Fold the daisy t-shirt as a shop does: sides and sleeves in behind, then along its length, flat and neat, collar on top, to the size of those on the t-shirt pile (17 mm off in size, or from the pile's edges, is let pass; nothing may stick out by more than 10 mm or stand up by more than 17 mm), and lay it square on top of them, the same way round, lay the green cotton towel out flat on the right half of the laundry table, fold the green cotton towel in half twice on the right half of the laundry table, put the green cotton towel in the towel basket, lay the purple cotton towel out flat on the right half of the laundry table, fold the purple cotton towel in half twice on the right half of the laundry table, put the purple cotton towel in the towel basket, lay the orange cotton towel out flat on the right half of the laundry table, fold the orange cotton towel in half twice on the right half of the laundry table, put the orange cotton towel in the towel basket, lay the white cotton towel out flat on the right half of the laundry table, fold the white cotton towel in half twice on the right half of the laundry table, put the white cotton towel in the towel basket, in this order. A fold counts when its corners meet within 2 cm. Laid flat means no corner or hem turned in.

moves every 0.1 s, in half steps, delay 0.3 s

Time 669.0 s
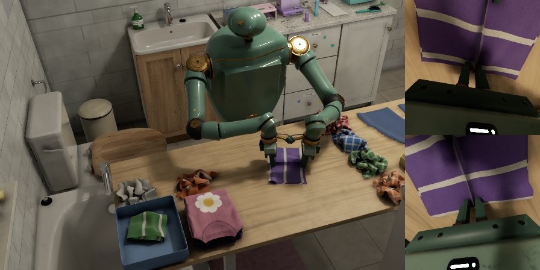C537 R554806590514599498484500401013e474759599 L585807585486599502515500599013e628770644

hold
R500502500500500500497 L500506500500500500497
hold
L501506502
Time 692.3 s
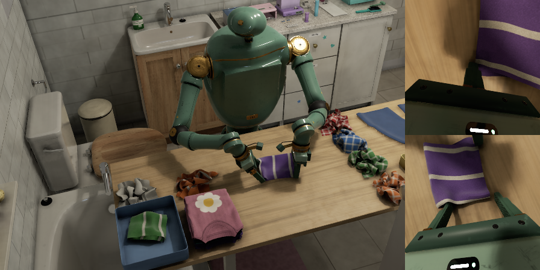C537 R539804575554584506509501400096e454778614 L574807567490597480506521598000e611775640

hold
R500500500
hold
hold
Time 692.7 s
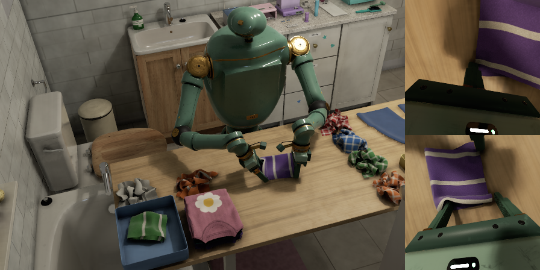C537 R541804575554584506510501400096e456778614 L574807567490597480506521598000e611775640

hold
R501500502500500500496
R503502503498500501500
R503504503
R504504505498500499500
R502504506498500499500
R501504502
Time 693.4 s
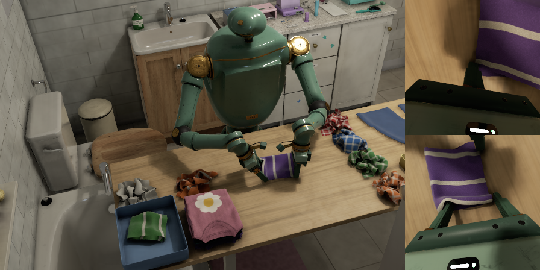C537 R542805575554584505510500400092e456778614 L574807567490597480506521598000e611775640

R500504500498500501503
R500504500500500500503
R500504500500500500496
hold
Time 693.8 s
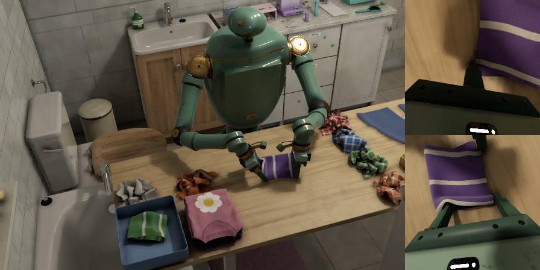C537 R542805576554584504510499400092e456779615 L574807567490597480506521598000e611775640

hold
hold
hold
R500504500498500501496
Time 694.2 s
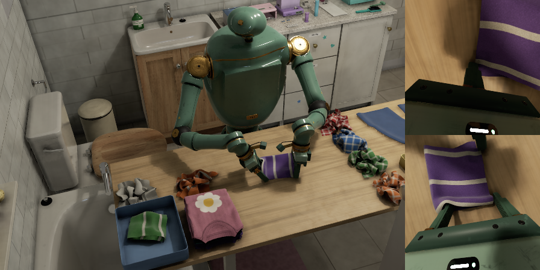C537 R542806576554584504510499400090e456779615 L574807567490597480506521598000e611775640

hold
R500504500498500501496
hold
R499504498498500501496
hold
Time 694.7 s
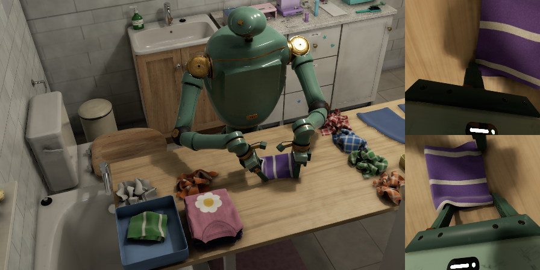C537 R542806576555584504510499400083e456779615 L574807567490597480506521598000e611775640

R499504498498500501497
hold
hold
hold
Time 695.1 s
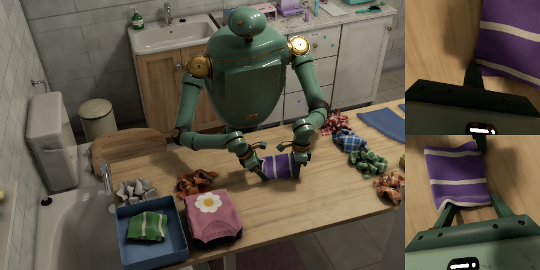C537 R542806576555584504510499400076e456779615 L574807567490597480506521598000e611775640

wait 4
L504506501
L507506502
L511504503
L511504503
L511504503
L511504503
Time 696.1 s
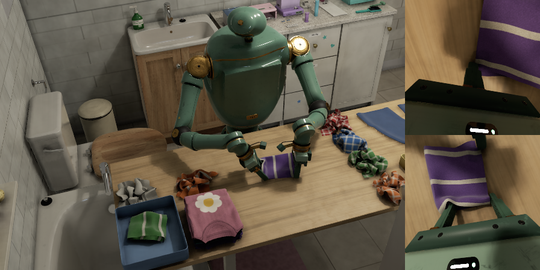C537 R542806576555584504510499400076e456779615 L575807568490597480506521598000e612775640

L513504503
L515504502
L513504503
L509502502
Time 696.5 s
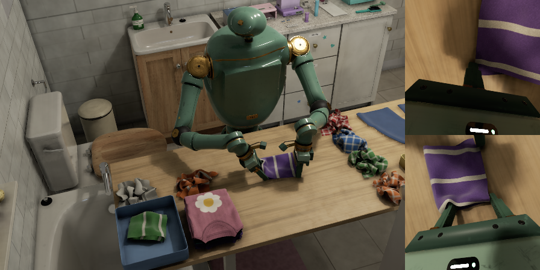C537 R542806576555584504510499400076e456779615 L577807568490597480506521598000e613775641

hold
hold
hold
L502500499
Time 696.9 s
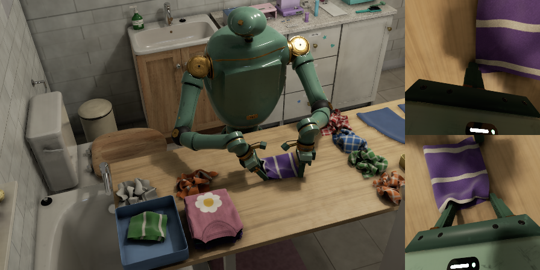C537 R542806576555584504510499400076e456779615 L579807568490597480506521598000e614775641

L502496499
L502492499
L500488500
L500490500
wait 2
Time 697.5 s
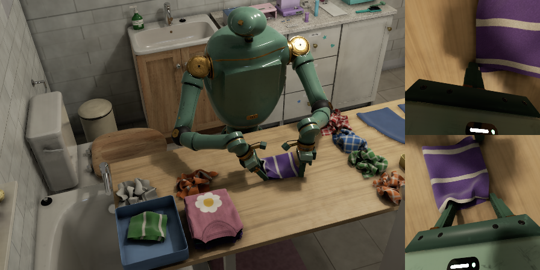C537 R542806576555584504510499400076e456779615 L579806568490597480506521598000e615775641

hold
L499496502501512496540
L499492502504526491540
L497490503505532488540
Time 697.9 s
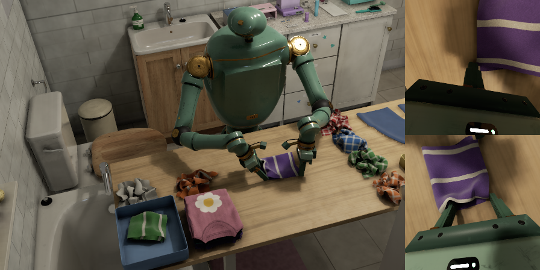C537 R542806576555584504510499400076e456779615 L579805568490597480506521598000e615774641

L496488501505534488518
L496488501505534488500
L497490503505532488500
L499492502503534487500
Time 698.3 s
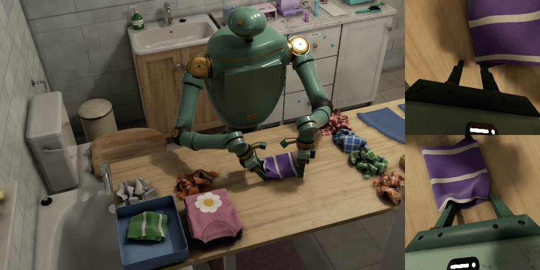C537 R542806576555584504510499400076e456779615 L579803569493598484525517595046e614772639

L499496502503534487500
L496498501501532489500
L496498501501534489500
L499500502499534488500
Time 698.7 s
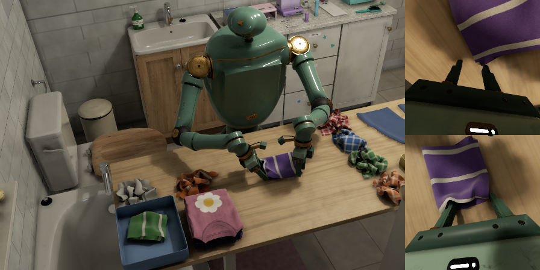C537 R542806576555584504510499400076e456779615 L578801569499599488550511586046e613769636

L499502504499532488500
L499502504499532488500
L499500504499532490500
L499500504500526492500
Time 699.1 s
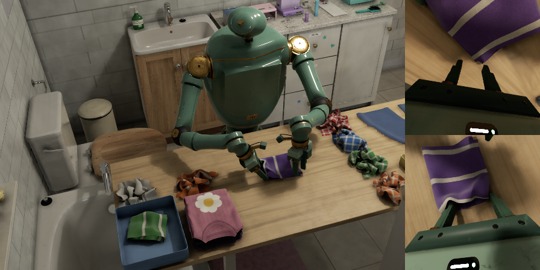C537 R542806576555584504510499400076e456779615 L578801569504599487570506571046e612768635

L499500502500518494500
hold
hold
L498500501500500500500
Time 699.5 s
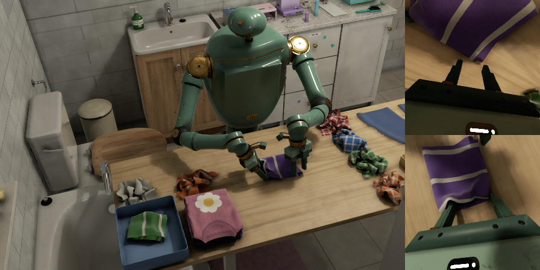C537 R542806576555584504510499400076e456779615 L578801570509599485584501555046e612768636

hold
L500500500500500500505
L502502501500498500500
L503504503500496500500
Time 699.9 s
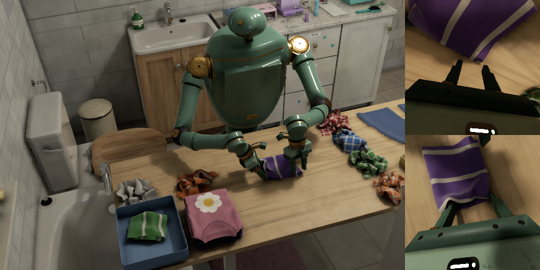C537 R542806576555584504510499400076e456779615 L577801570509598485585500553046e612768635

L502508508500494500500e498512507
L502512508500492500500
L502512506500490500500
L504512505500490500500
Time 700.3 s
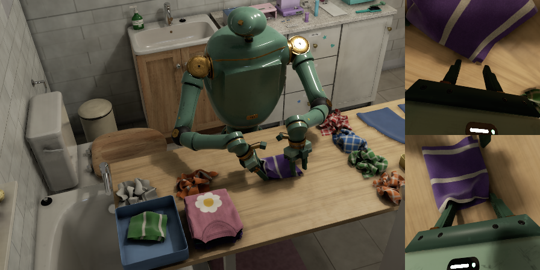C537 R542806576555584504510499400076e456779615 L578802571510598485584500554051e612768636

L503512503500492500500
L502510499
L500508500
L500508500
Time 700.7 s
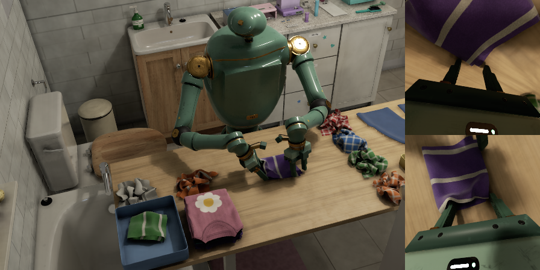C537 R542806576555584504510499400076e456779615 L578805572511598486580500560051e611770637

L501506502
L501504502
hold
hold
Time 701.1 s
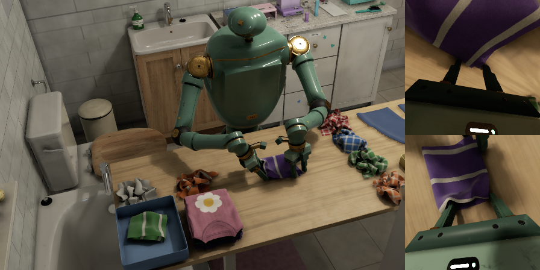C537 R542806576555584504510499400076e456779615 L578807572511598486580500560051e611771638

L500504500500500500496
hold
L500504500502500499496
hold
L500504500502500499496
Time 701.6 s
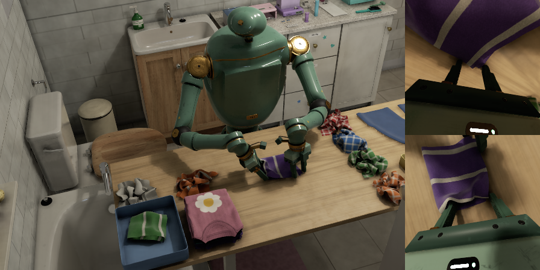C537 R542806576555584504510499400076e456779615 L578807572510598485580501560047e612772638

hold
L502504499500500500496
hold
L502504501499500498496
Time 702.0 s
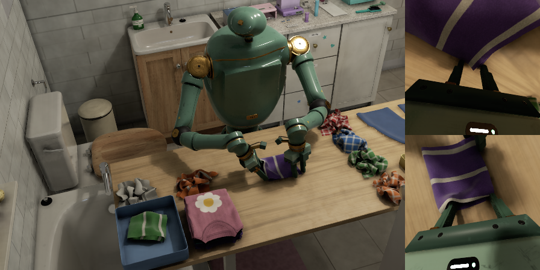C537 R542806576555584504510499400076e456779615 L578807572510599486580500560039e611771638

hold
hold
hold
hold
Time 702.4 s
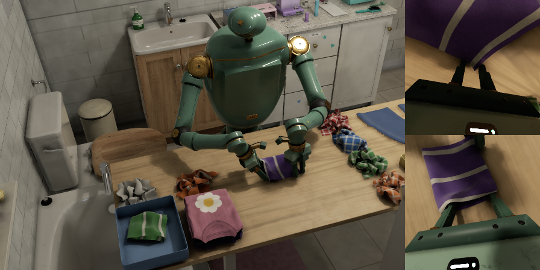C537 R542806576555584504510499400076e456779615 L578807572510598485580501560031e611771638

L500504500502500499500
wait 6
L502500501
L502498501
L502492499
L502488499
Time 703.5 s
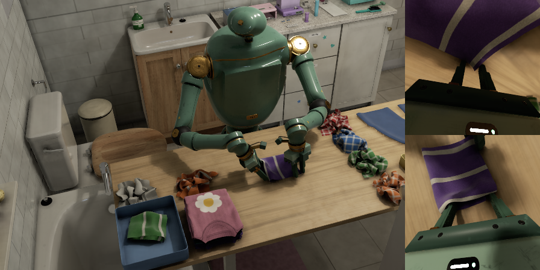C537 R542806576555584504510499400076e456779615 L578807572510598486580500560031e611771637

L501482498
L501480498
L503474497
L507472496
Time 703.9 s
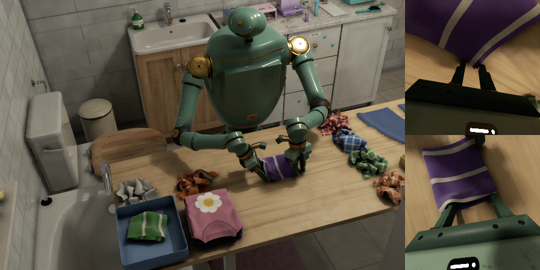C537 R542806576555584504510499400076e456779615 L579805572511598486580500560031e612771637

L508474498
L506482500
hold
hold
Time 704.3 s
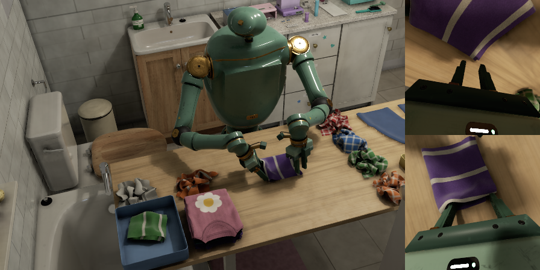C537 R542806576555584504510499400076e456779615 L580799571510598486580500560031e612768636

hold
R499502498498500501526 L497502503502500501496
R499500496 L493508506505500505500
R498498494e506502500 L492512508510500507496
R498498494 L491514513513500509500
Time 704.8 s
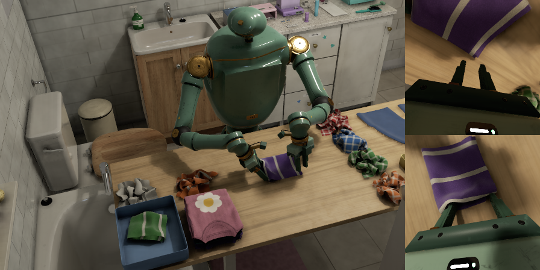C537 R542806576555584504510499400076e456779615 L580798571511598486580500560031e613767635

L491512511511500509496
R501498498 L493512510508500508500
R501498496 L493514510505500505496
R500498494 L494516510
